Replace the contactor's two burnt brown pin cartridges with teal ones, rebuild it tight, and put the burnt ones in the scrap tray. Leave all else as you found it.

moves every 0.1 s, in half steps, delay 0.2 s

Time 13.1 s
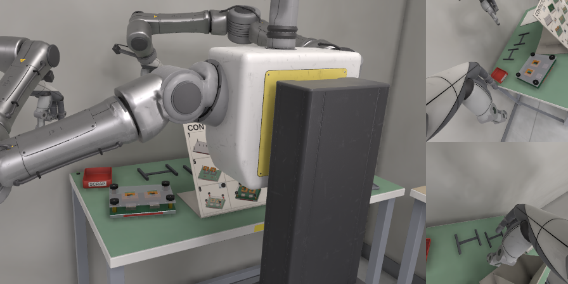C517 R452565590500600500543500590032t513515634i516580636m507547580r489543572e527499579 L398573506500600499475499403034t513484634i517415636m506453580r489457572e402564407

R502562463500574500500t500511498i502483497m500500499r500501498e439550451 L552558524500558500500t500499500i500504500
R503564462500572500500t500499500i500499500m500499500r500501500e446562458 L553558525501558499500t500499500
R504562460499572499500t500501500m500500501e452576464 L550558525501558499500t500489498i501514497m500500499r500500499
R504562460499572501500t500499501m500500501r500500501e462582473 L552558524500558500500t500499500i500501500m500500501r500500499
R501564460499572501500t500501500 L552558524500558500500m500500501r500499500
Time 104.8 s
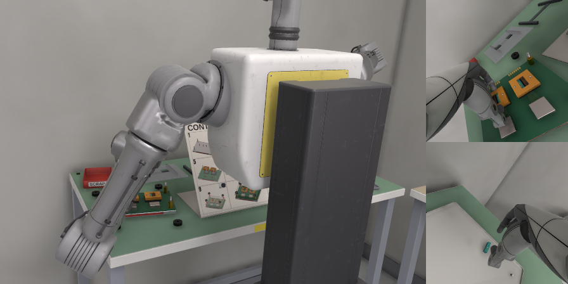C517 R618624670500600500578500563019t516526622i517575623m507547580r489544571e633524590 L441636544500600500525500403023t515477622i517423624m507453581r489457571e437617438

L500496497t500495499m500500497r500500497
Lt500495499m500500497r500499497
L497496497501500499500t500495499
L497496497503500494500t500494499i500506498m500500498r500499498
L498496496504500493500t500493499i501507498m500500498r500499498
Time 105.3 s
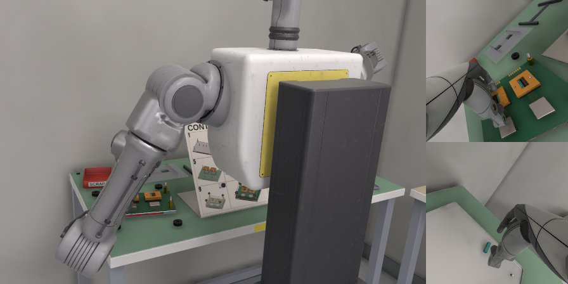C517 R618624670500600500578500563019t516526622i517575623m507547580r489544571e633524590 L441635544500600500525500403021t515476622i517424624m507453575r489456566e437617438

L498496496503500491500t500492499i501508498m500499497r500499498
L497494497503500494500t500491498i501509497r500499498
L499494499503500494500t500490498i501510497m500499497r500499498
L500490497t501489497i502511496r500499498
L498488496t501489497m500500498r500500498
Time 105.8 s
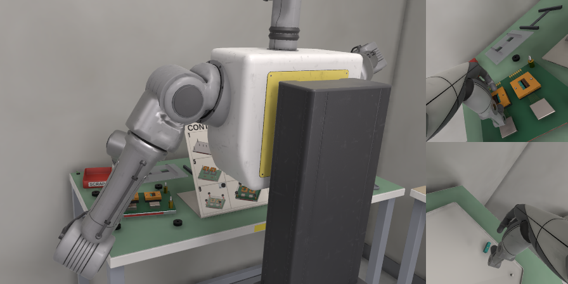C517 R618624670500600500578500563019t516526622i517575623m507547580r489544571e633524590 L441634544506600502525501403022t515476622i517424624m507452572r489454564e436616437

L498482496t501489497m500500498r500500498
L499476499t500489498
L500476497t500489498
Lt500489498
L500496497t500489497
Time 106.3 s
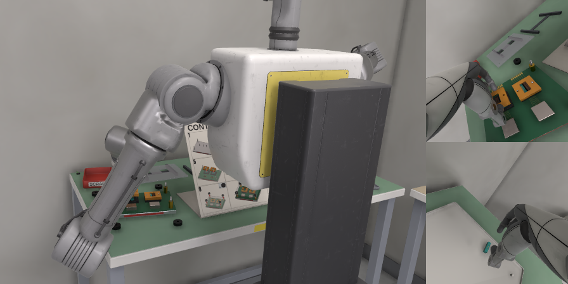C517 R618624670500600500578500563019t516526622i517575623m507547580r489544571e633524590 L441631544507600503525501403022t515476622i518424624m507452568r489454561e435616437

Lt500489497
Lt500489497
Lt500489497
Lt500489497
L499500499t501489497
Lt501489497
Lt501489497
Lt501489497
Lt501489497
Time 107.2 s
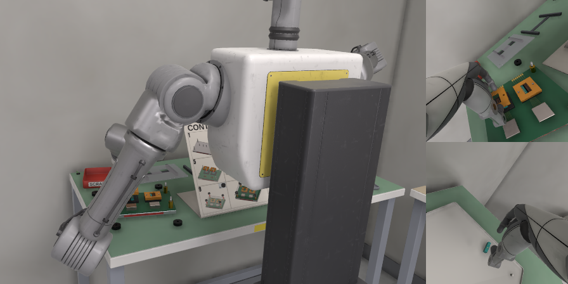C517 R618624670500600500578500563019t516526622i517575623m507547580r489544571e633524590 L441629544507600503525501403022t515476622i518424624m507452568r489454560e435616438

L499498499501500499500t501489497
L496490507t501489497
L491480519500500497500t501489497
L480478545501500496500t501489497
L470484570503500491500t501489497
L462494588503500491500
L462508588503500491500
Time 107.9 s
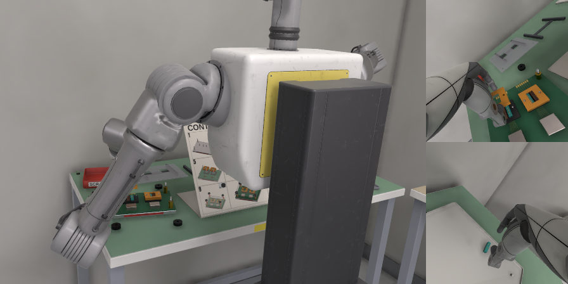C517 R618624670500600500578500563019t516526622i517575623m507547580r489544571e633524590 L439626551510599503525501403022t515476622i518424624m507452568r489454560e432615443

L469526575504500493500
L475542556504500496500
L484554532503500497500
L491558516504500498500
L496548504
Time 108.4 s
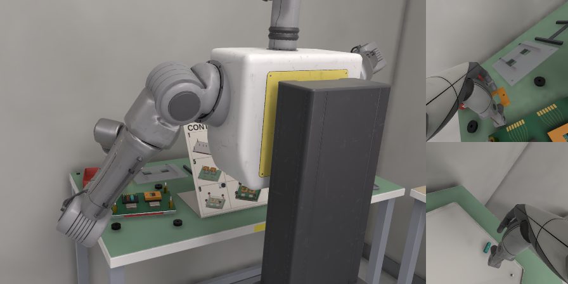C517 R618624670500600500578500563019t516526622i517575623m507547580r489544571e634524590 L431632570517599504524500403022t515476622i518424624m507452568r489454560e430612460

L499532499
L501516496
hold
hold
hold
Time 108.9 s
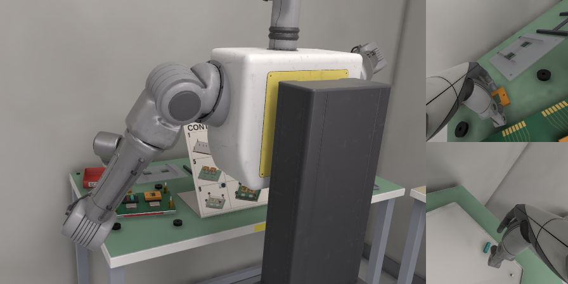C517 R618624670500600500578500563019t516526622i517575623m507547580r489544571e634524590 L430641572517598506524501403022t515476622i518424624m507452568r489454560e432614459

Lt501492498i501508497
Lt500497499i500503499
Lt500501500i500499500
hold
Lt500502500i500499500
Li500498500
Lt500503500i500497500
hold
L499498499t500501500m500501504r500501504
Li499499500m500501506r500501506
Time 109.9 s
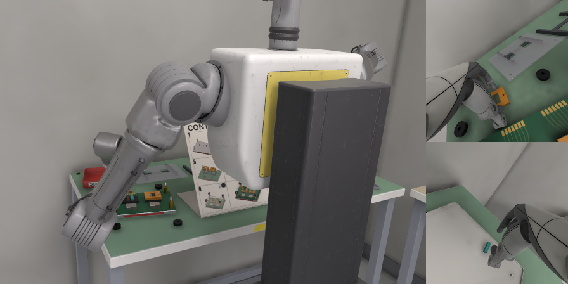C517 R618624670500600500578500563019t516526622i517575623m507547580r489544571e634524590 L430642572517598506524501403026t515478622i517421624m507452568r489454560e433614459

L499496499i499500500m500500506r500501506
L500486497m500500507r500501506
L500474497m500500506r500501505
L501456493r500501504
L502442486499500501500m500500502
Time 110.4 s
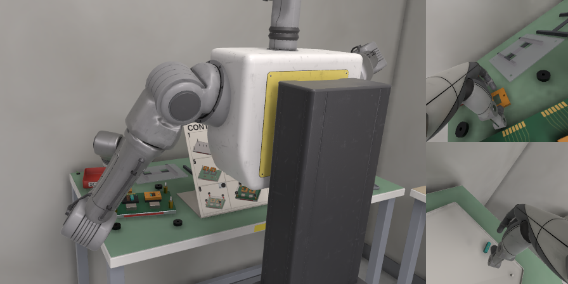C517 R618624670500600500578500563019t516526622i517575623m507547580r489544571e634524590 L430640572517598506524501403026t515479622i517420624m507453577r489456568e432614459

L507434469497500506500
L512440451497500509500
L519458438496500510500
L519476436496500510500
L518492437495500509500
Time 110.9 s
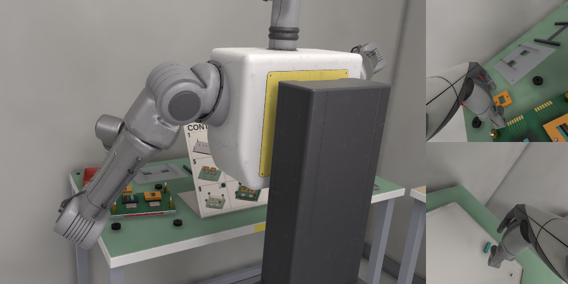C517 R618624670500600500578500563019t516526622i517575623m507547580r489544571e634524590 L432626565512599505524502403026t515479622i517420624m507453580r489456571e429612457

L518502440495500509500
L520516434495500512500
L520526431495500512500
L516532447496500507500
L507532471
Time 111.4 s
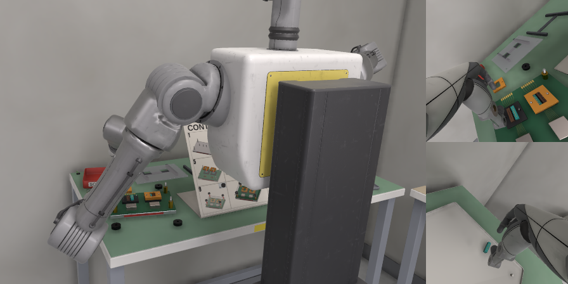C517 R618624670500600500578500563019t516526622i517575623m507547580r489544571e633524590 L437626549503600502525501403026t515479622i517420624m507453580r489456571e430613446

L502522489499500501500
L500510497
hold
hold
L500506497t500499500i500502500
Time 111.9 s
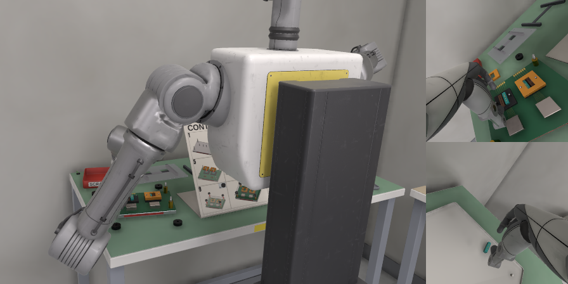C517 R618624670500600500578500563019t516526622i517575623m507547580r489544571e633524590 L439632544500600500525500403026t515479622i517420624m507453580r489456571e434615438

L500514497500502500500t501495500i501505500
L499516499
L499514499t501496500i501504500
L500514497
L500512497t500495499i500505498m500500498r500500498
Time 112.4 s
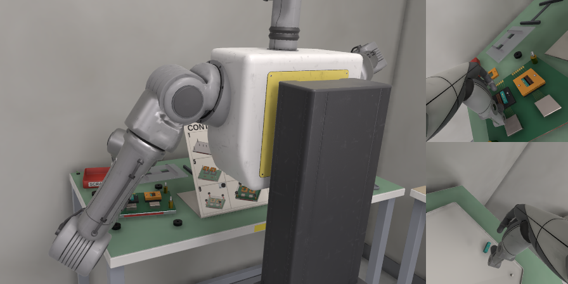C517 R618624670500600500578500563019t516526622i517575623m507547580r489544571e633524590 L439634544500600500524500403020t515475622i517424624m507453580r489456571e434615438

Lt500501500i499500500m500500501r500501500
Lt500499500m500500501r500500501
Lt500501501i500498501r500500501
hold
Lt500499500i500502500
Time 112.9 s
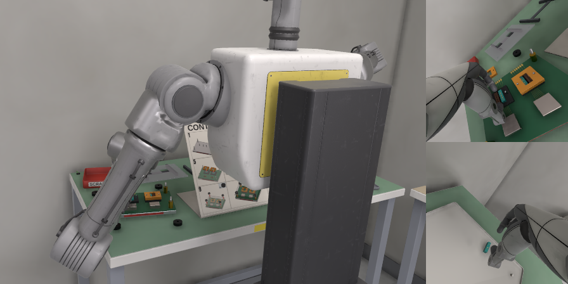C517 R618624670500600500578500563019t516526622i517575623m507547580r489544571e633524590 L439637544500600500524500403017t516473622i517426623m507453580r489457572e435616437

Lt501495500i500505500
hold
Lt501495500i501505500
Lt500499500i500501500
Lt500496498i500504498m500500499r500500499
Lt501495498i501505498m500500497r500500497
Lt501494498i501505498m500500496r500500497
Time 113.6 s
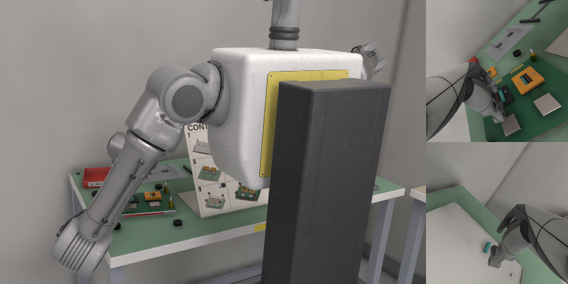C517 R618624670500600500578500563019t516526622i517575623m507547580r489544571e633524590 L439636544500600500524500403012t516470623i518429624m507453580r489457571e435616437

L500496497r500500497
L500494497t501493498i501505498m500500497r500500497
L499490499t501492498i501506498m500500497r500500497
L499484499t501491498i501507498m500500497r500500497
L499476499t501491498m500500497r500499497
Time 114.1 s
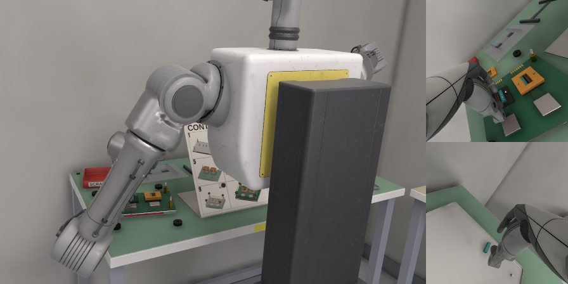C517 R618624670500600500578500563019t516526622i517575623m507547580r489544571e633524590 L439636543500600500524500403012t516470622i518430623m507453576r489456568e435615437

L500468497
L500466497t501492498i501508497m500500497r500499497
L500476497
L500488497t501492498m500499497r500499498
hold
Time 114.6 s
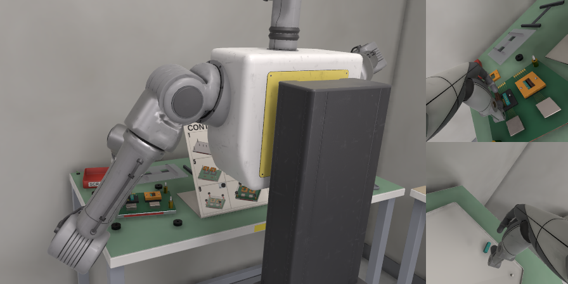C517 R618624670500600500578500563019t516526622i517575623m507547580r489544571e633524590 L439630544500600500524500403011t517469622i518430624m507453571r489455563e433614439

hold
L492488506t501492497m500499499r500499499
L484478518
L468478544
L450482568
